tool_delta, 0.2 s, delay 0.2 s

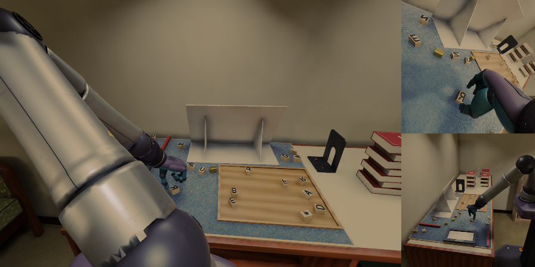R -99 489 586, 0 100 0, 82 0 57, 26, tips 15 18 124, 15 76 125, 6 43 74, -10 40 67, -22 39 60. Base. Camera 544, 0 44 90, 100 1 0

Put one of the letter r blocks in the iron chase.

R500499527500500499499t500500500i500500500m499500500r500500500l501500500 B500500500
